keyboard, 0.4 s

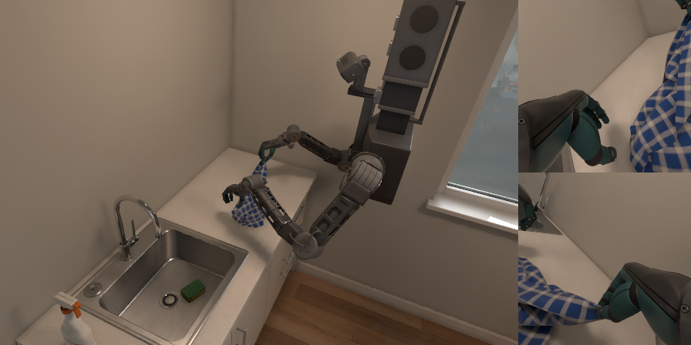R 91 983 1607, -21 98 1, -98 -21 6, 0, tips 13 38 125, 18 51 126, 4 50 125, -12 47 122. L -49 1036 1290, -6 100 6, 72 9 -69, 43, tips 14 -18 124, 22 -76 126, 3 -75 126, -13 -75 121. Base. Camera 2060, 4 55 83, 100 -6 0

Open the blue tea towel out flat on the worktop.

L> d8 f42 w14 k3 l4 x1 thumb 1 -1 1 index -1 1 0
